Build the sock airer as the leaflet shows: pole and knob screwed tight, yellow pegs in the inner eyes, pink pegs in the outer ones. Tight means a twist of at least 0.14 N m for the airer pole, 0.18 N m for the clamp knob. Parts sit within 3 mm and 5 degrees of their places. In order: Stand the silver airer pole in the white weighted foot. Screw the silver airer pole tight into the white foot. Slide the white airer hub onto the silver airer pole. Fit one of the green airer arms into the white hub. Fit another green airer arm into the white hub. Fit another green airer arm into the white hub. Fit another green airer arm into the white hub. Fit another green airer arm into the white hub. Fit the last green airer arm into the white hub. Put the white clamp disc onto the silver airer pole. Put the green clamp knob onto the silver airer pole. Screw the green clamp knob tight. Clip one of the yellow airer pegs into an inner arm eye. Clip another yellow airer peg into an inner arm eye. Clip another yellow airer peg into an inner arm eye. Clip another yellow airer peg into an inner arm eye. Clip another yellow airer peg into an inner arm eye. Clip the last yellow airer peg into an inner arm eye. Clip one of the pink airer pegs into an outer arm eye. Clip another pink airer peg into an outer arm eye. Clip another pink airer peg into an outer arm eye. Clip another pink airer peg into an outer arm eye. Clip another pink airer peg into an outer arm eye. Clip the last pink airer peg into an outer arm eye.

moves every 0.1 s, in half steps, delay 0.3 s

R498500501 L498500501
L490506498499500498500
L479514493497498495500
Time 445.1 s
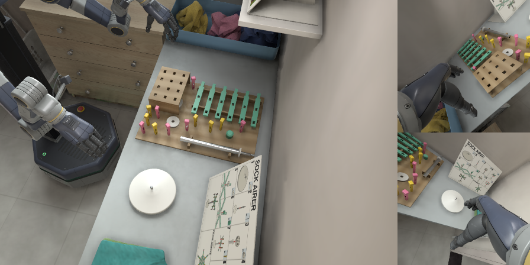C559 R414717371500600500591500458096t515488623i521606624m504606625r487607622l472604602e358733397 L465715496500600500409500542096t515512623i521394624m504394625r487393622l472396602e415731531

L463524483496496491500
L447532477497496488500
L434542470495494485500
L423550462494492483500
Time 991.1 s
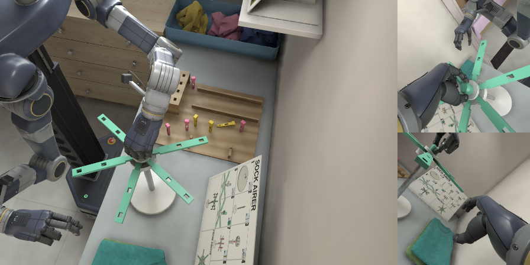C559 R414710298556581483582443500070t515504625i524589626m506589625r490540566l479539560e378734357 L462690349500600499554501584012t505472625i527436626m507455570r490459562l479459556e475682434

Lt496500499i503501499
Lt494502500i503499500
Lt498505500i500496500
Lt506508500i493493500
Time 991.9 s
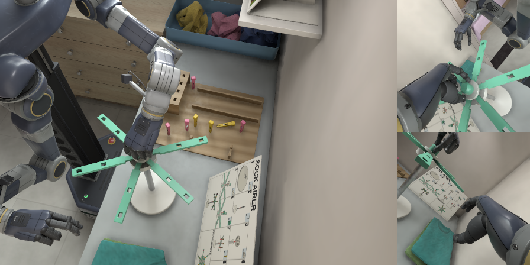C559 R414711298556581483582443500070t515504625i524589626m506589625r490540566l479539560e378734357 L462690349500600499554500584015t501474625i529434626m507455570r490459562l479459556e475682434

Lt504500499i496498499m500501504l500500502
Lm500501504
Lr499500502l500500502
Lt501502500i499497500m500500502r500501502l500502502
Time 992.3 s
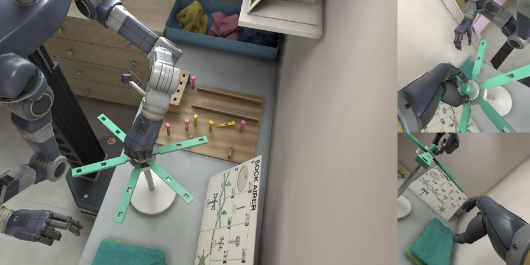C559 R414711298556581483582443500070t515504625i524589626m506589625r490540566l479539560e378734357 L462690349500600499554500584020t509477625i521430626m507456571r491459563l479459556e475682434

Lt500509502i501489502m499500513
Lt500520502i504480502m498484537l500501501
Lt501524500i505473499m499460547
Lt501523497i506478497m501445534
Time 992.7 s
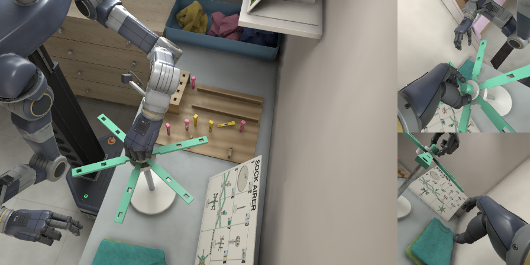C559 R414711298556581483582443500070t515504625i524589626m506589625r490540566l479539560e378734357 L462690349500600499554501584023t515479624i516426625m507456575r490459565l478461559e475682434

L497506503502500499500t501516497i505487497m500455518
Lt500509498i503495499m501478502
L499502502m501488499
Lt500499500i500501500m501497499
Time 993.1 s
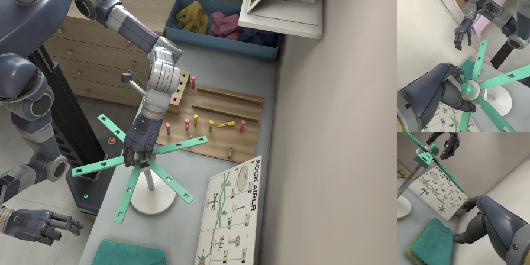C559 R414711298556581483582443500070t515504625i524589626m506589625r490540566l479539560e378734357 L462690349500600500554500584087t515507624i522397625m506412625r490460566l478461560e475681433

L499502502500492500500t500491501i500513501m500511500
L499502502500478500500t500487501i500515501m500513500
L499502504500468500500t500485501i500513500m500512500e509506516
L499502504500466500500t500487500i500512500m500512500
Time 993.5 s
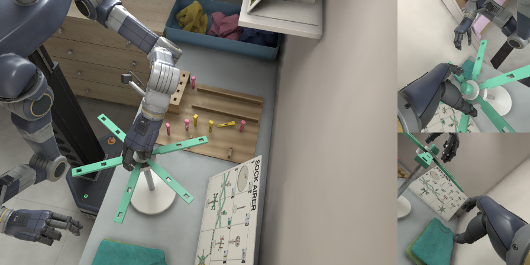C559 R414711298556581483582443500070t515504625i524589626m506589625r490540566l479539560e378734357 L462690349500600500553500585096t515511623i524396625m506397625r490460566l478461560e475682433

L499502502500466500500t500487500i500512500m500512500
L501502502500466500500t500487500i500511500m500511500
L501502502500468500500t500494500i500502500m500501500
L499502502500468500500t500499500i500503500m500503500
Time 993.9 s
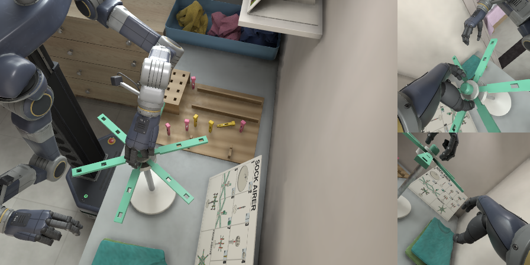C559 R414710298556581483582443500070t515504625i524589626m506589625r490540566l479539560e378734357 L462690350500600500532500595064t515494624i524415625m506415625r490460566l478461560e476683436

L499502502500466500500t500501500i500501500m500501500
L498502501500466500500t500494499i500505499m500505499r500500499l501500499
L498502501500468500500t500497500i500501500m500501500r500500501l501500500
L499502502500468500500t500495500i500503500m500503500r499500500
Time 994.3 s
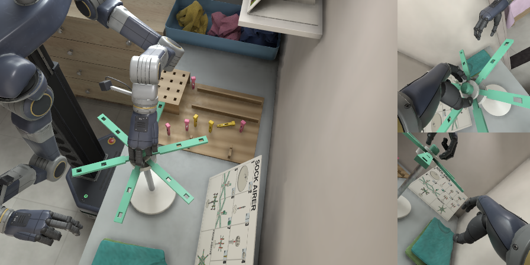C559 R414711298556581483582443500070t515504625i524589626m506589625r490540566l479539560e378734357 L462690350500600500507500600049t515486624i524422625m506422625r490460566l478461560e476684437

L499502502500468500500t500501501i500499501m500499501r500500501
L499502502500468500500
L499500502499466498500i500499500
L499502502499466498500e497488490
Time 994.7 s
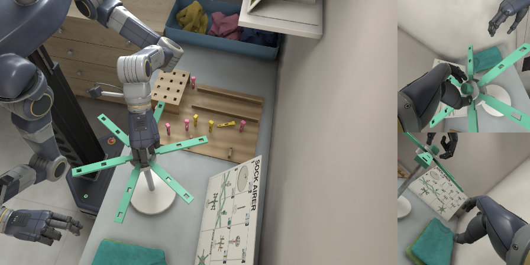C559 R414711298556581483582443500070t515504625i524589626m506589625r490540566l479539560e378734357 L462690349499600500482500598042t515481624i524425625m506425625r490460566l479461559e476685437

L499502502500468500500
L499502502500468500500
L499502502500476500500
hold
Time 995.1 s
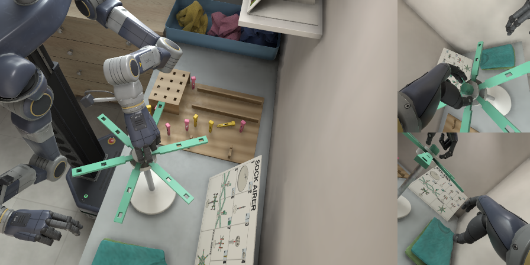C559 R414710298556581483582443500070t515504625i524589626m506589625r490540566l479539560e378734357 L462690349500600500458500591044t515483625i524424625m506424626r491460566l479461559e475683435

L499502502502498499500
hold
hold
L499504502
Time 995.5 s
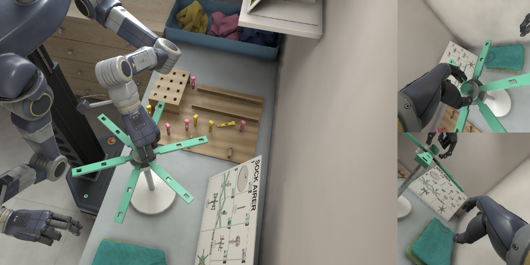C559 R414711298556581483582443500070t515504625i524589626m506589625r490540566l479539560e378734357 L462690349500600500445500584044t515483625i524424625m506424626r491460566l479461559e474682433

L497504503
hold
hold
Lt500498500i500501500m500502500
Lt500493500i500505500m500506500
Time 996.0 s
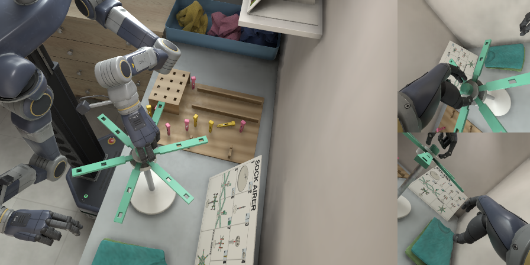C559 R414711298556581483582443500070t515504625i524589626m506589625r490540566l479539560e378734357 L462690350500600500445500584044t515483625i524424625m506424626r491460566l479461559e474682432

hold
Lt500494500i500505500m500506500
Lt500494500i500505500m500506500
Lt500499499i500505500m500506499
Li500505500m500506499
Li500505500m500503500
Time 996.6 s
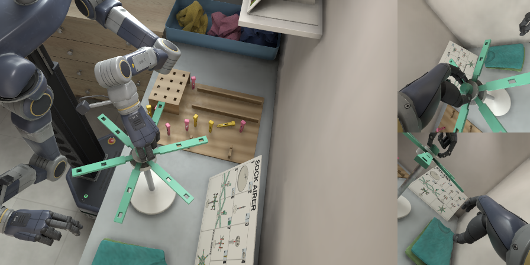C559 R414711298556581483582443500070t515504625i524589626m506589625r490540566l479539560e378734357 L462690350500600500446500584033t515477625i524429625m506430626r491460566l479461559e474682432

Li500501500m501500500
Lt501485497i499505498m500505498r500500498l500500499
L499502504t502473492i498510496m499511495r500500497l500500497
Lt502475493
Li498512497m499512495r500500497l501500497
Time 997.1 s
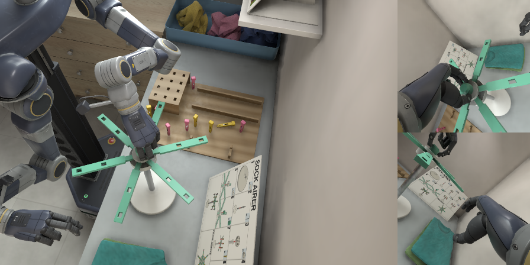C559 R414711298556581483582443500070t515504625i524589626m506589625r490540566l479539560e378734357 L462690350500600500445500584028t515477624i524434626m507435626r491460566l479461559e474682432

Lr500500497l501499497
Lt503474491i498513496m500513495
Lt503469489i498515495m500515494r499500497l500500498
Lt504467487i498516494m500515493l500500498
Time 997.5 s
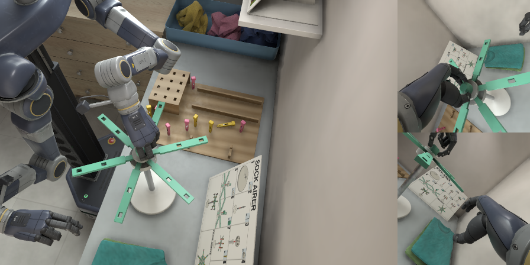C559 R414711298556581483582443500070t515504625i524589626m506589625r490540566l479539560e378734357 L462690350500600500446500584024t515474624i523435625m505436625r491460562l479461556e474682432

Lr500499497l500500498
Ll500499498
hold
Lr499499498
hold
Lr499499499l500499499
hold
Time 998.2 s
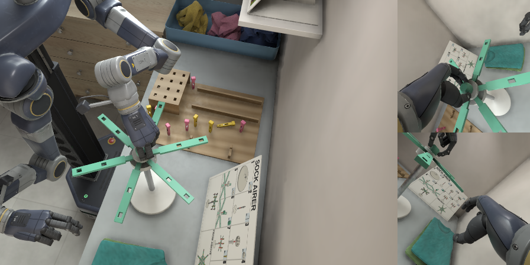C559 R414711298556581483582443500070t515504625i524589626m506589625r490540566l479539560e378734357 L462690350500600500446500584023t515474624i524435625m506436625r490459557l479459551e474682432

hold
L499502502500506500500
L498502501500512500500
L498502501500514500500
L499502502498512501500
L499502502498512501500
L498502501500514500500t501468488r500499499
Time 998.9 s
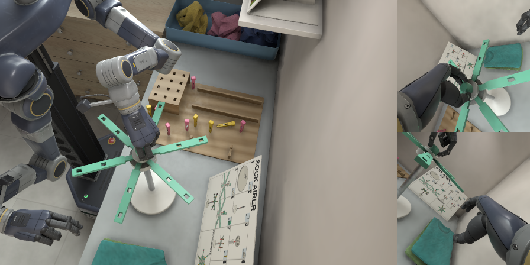C559 R414710298556581483582443500070t515504625i524589626m506589625r490540566l479539560e378734357 L462690350500600500449500586023t516474624i524435625m506436625r490458556l478459551e474683433

L498502501500514500500
L499502502500514500500
L497502503500514500500
L497502503500514500500
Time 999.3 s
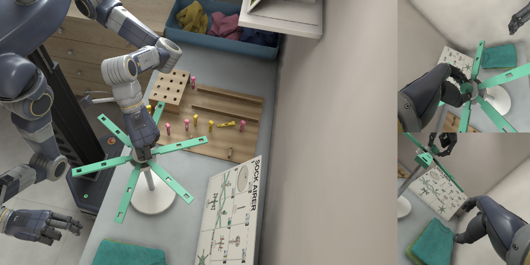C559 R414710298556581483582443500070t515504625i524589626m506589625r490540566l479539560e378734357 L462690350500600500458500591023t517473624i524435625m506437625r490458556l478458551e475683434

L499502502500514500500
L498502501500514500500
L498502501500514500500t500468487
L497502503498514501500
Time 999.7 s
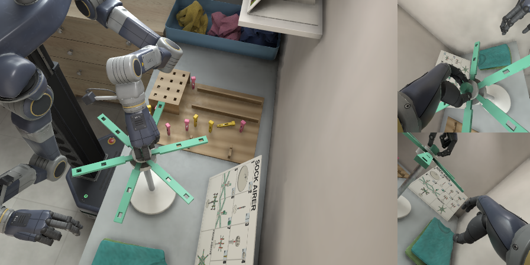C559 R414711298556581483582443500070t515504625i524589626m506589625r490540566l479539560e378734357 L462690350500600500468500595023t517473624i524435625m506436625r490457556l478458551e475684435

L497502503498514501500
L496502501500514500500
L498502501500514500500
L498502501500514500500
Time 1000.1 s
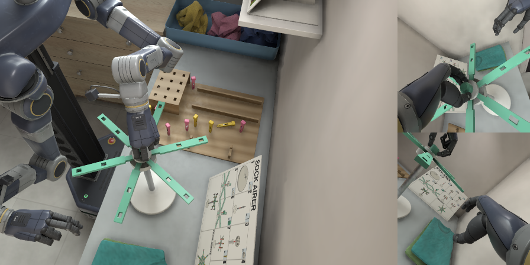C559 R414711298556581483582443500070t515504625i524589626m506589625r490540566l479539560e378734357 L462690350500600500478500598023t516473624i524435625m506436625r490457556l478458551e476685436

L498502501500514500500
L498502501500514500500
L499502502500514500500e506496505
L497502503500514500500
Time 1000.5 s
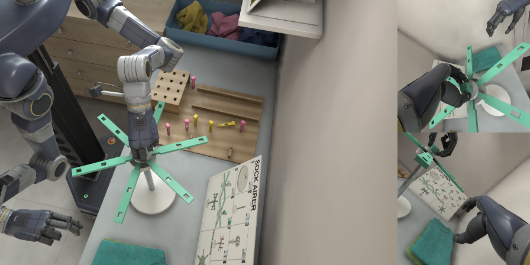C559 R414710298556581483582443500070t515504625i524589626m506589625r490540566l479539560e378734357 L462690350500600500488500599023t516473624i524435625m506436625r490457556l478458551e476685437

L497502503500514500500
L498502501500514500500
L498502501500514500500
L499502502500514500500
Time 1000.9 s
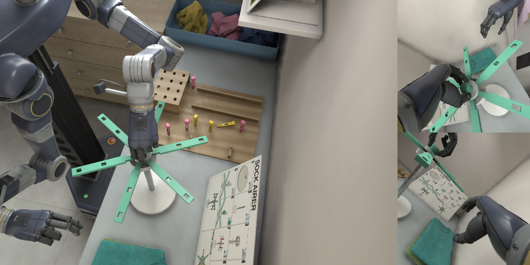C559 R414711298556581483582443500070t515504625i524589626m506589625r490540566l479539560e378734357 L462690350500600500499500600023t516473624i524435625m506436625r490457556l478458551e477684437

L497502503500514500500t501469488
L496502501500512500500
L496502501500508500500
hold
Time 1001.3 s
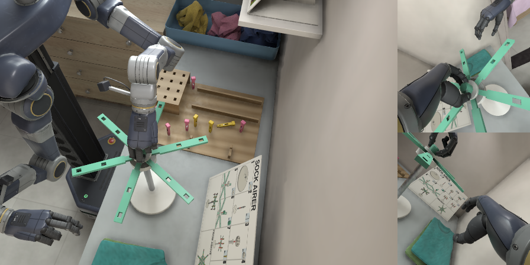C559 R414710298556581483582443500070t515504625i524589626m506589625r490540566l479539560e378734357 L462690350500600500510500600023t515473624i524435625m506436625r490457556l478458551e477684437

hold
L499502502500506500500
L499502502500512500500
L499502502500514500500
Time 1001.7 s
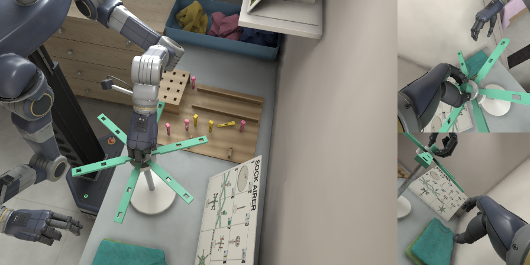C559 R414710298556581483582443500070t515504625i524589626m506589625r490540566l479539560e378734357 L462690350500600500515500599023t515473624i524435625m506436625r490457556l478458551e476684437

L499502502500514500500
L499502502500514500500
L498502501500514500500
L498502501500514500500
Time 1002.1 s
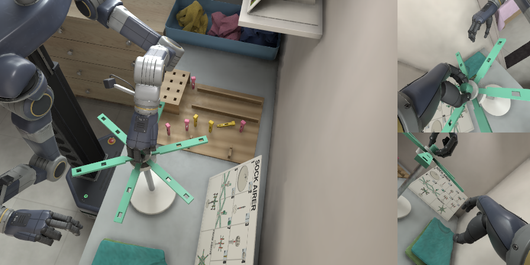C559 R414711298556581483582443500070t515504625i524589626m506589625r490540566l479539560e378734357 L462690350500600500522500597023t515473624i524435625m506436625r490457556l478458551e476684437

L499502502498514501500
L499502502500514500500
L499502502500514500500
L499502502500514500500
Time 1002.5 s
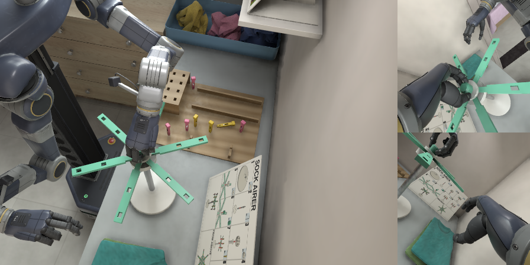C559 R414710298556581483582443500070t515504625i524589626m506589625r490540566l479539560e378734357 L462690350500600500533500595023t515473624i524435625m506436625r490457556l478458551e476683436

L499502502500514500500
L498502501500514500500
L498502501500514500500
L499502502500512500500
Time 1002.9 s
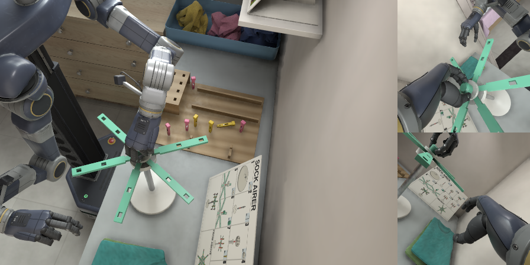C559 R414711298556581483582443500070t515504625i524589626m506589625r490540566l479539560e378734357 L462690350499600500542500591023t515473624i524435625m506436625r490457556l478458551e476683435

L499502502499512498500
L499502502500514500500
L499502502500514500500
L499502502500514500500
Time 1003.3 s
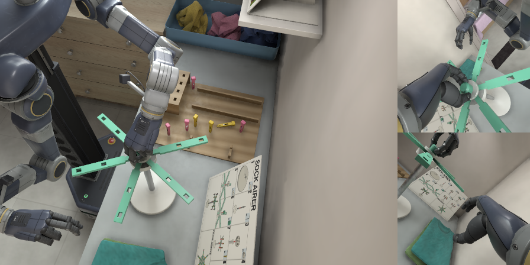C559 R414710298556581483582443500070t515504625i524589626m506589625r490540566l479539560e378734357 L462690350499600500551500586023t515473624i524435625m506436625r490457556l478458551e475682434

L498502501500514500500
L498502501500514500500
L499500502500514500500
L499500502500514500500
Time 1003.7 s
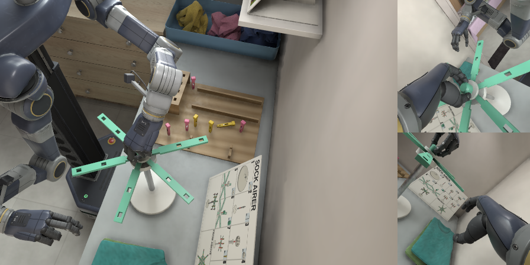C559 R414711298556581483582443500070t515504625i524589626m506589625r490540566l479539560e378734357 L462691350500600500560500580023t515473624i524435625m506436625r490457556l478458551e475681433

L497502503500514500500
L497502503500514500500
L499502502500514500500
L499502502500514500500
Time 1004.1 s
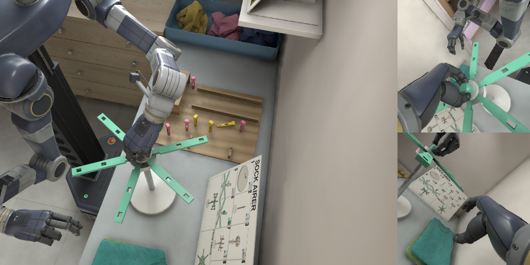C559 R414711298556581483582443500070t515504625i524589626m506589625r490540566l479539560e378734357 L462690350500600501568500573023t515473624i524435625m506436625r490457556l478458551e474679431

L499502502500514500500e499488496
L497502503500514500500
L497502503500514500500
L499502502500514500500
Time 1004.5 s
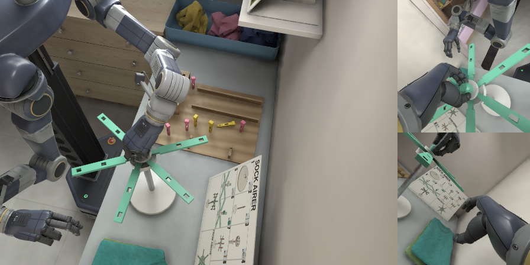C559 R414711298556581483582443500070t515504625i524589626m506589625r490540566l479539560e378734357 L462691350500600500575500566023t515473624i524435625m506436625r490457556l478458551e473677429

L499502502499514498500
L499502502499512498500
L499502502500512500500
L499502502500514500500
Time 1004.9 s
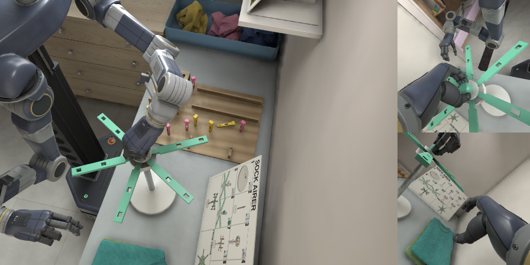C559 R414711298556581483582443500070t515504625i524589626m506589625r490540566l479539560e378734357 L462691350500600500582500557023t515473624i524435625m506436625r490457556l478458551e473675428

L499502502500514500500
L499502502500514500500
L499502502500514500500
L499502502500514500500
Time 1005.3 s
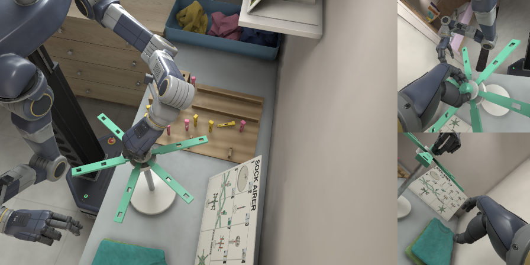C559 R414711298556581483582443500070t515504625i524589626m506589625r490540566l479539560e378734357 L462691350500600500587500549023t515473624i524435625m506436625r490457556l478458551e471673426

L499502502500514500500
hold
hold
hold
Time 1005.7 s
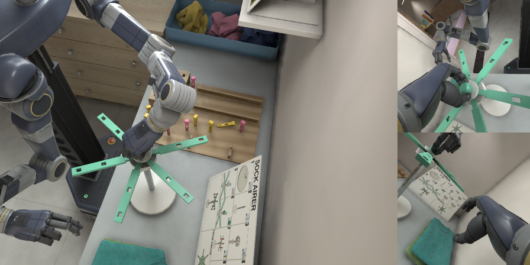C559 R414711298556581483582443500070t515504625i524589626m506589625r490540566l479539560e378734357 L462691350500600500592500539023t515473624i524435625m506436625r490457556l478458551e470670423

Lt499484496i499508498m500508497
Lt501500500i500501500m500501500
Lt500501500i500498500m500499500
L499502502t500502500i500497500m500497500
Lt500503500i500496500m500496500
Lt500507500i500492500m500492500r500501502l500501501
Lm500491500r500502506l500502505
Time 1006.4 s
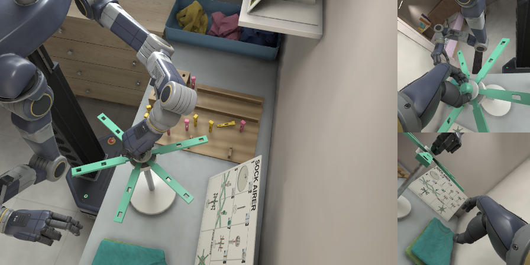C559 R414711298556581483582443500070t515504625i524589626m506589625r490540566l479539560e378734357 L462690350500600500593500536027t516476624i524433625m506435625r490457556l478458551e469669423

Lm500494500r500501504l500501504
Lt500501500r500501503l501502504
Lr500501505l501501504
hold
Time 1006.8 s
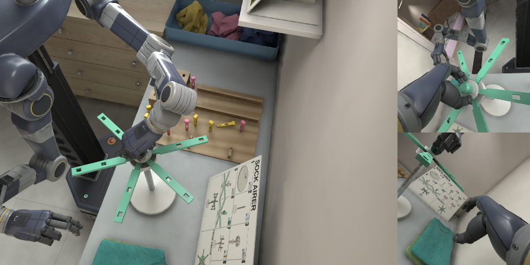C559 R414711298556581483582443500070t515504625i524589626m506589625r490540566l479539560e378734357 L462690350500600501593500536041t515482624i524426625m506426625r490459559l478460554e469669423

Lr500500504l500499503
Ll500500501
Ll500500501
hold
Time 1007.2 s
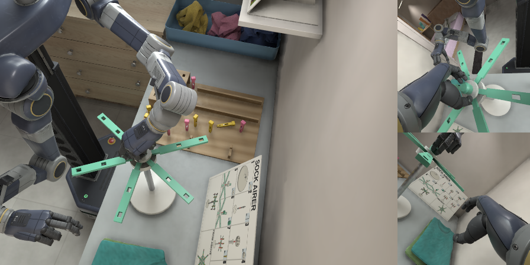C559 R414711298556581483582443500070t515504625i524589626m506589625r490540566l479539560e378734357 L462690350500600501593500536043t515482624i524425625m506425625r490460565l479461558e469669423

L499502502500492500500
L499502502500478500500
L499502502498468501500
L501502502498464501500
L501502502500464500500e519522528
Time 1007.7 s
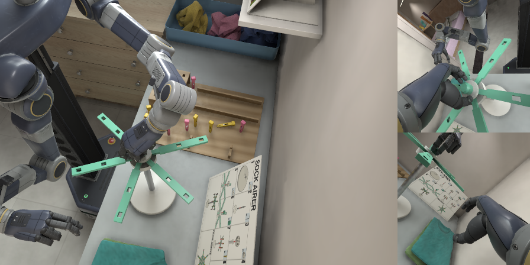C559 R414711298556581483582443500070t515504625i524589626m506589625r490540566l479539560e378734357 L462690350500600501591500541043t515482624i524425625m506425625r490460566l479461559e469670423

L499502502500466500500
L499502502500466500500
L499502502500464500500
L497502503500464500500
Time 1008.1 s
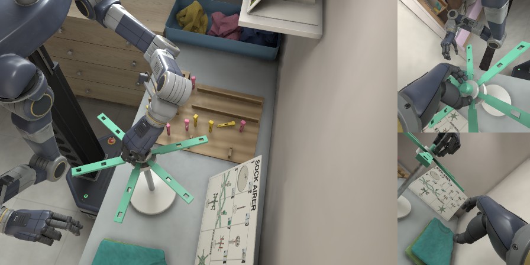C559 R414711298556581483582443500070t515504625i524589626m506589625r490540566l479539560e378734357 L462690350500600500577500563043t515482624i524425625m506425625r490460566l479461559e473676429

L497502503500466500500
L499504502500466500500
L500502500499464498500
L499502502500464500500
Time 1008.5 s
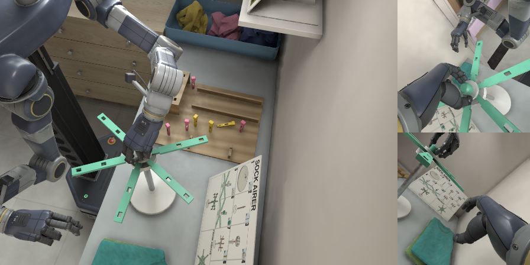C559 R414710298556581483582443500070t515504625i524589626m506589625r490540566l479539560e378734357 L462690350499600500558500582043t515482624i524425625m506425625r490460566l479461559e475680433

L499502502498466501500
L499504502500466500500
L499504502500464500500
L499502502500464500500e504498507
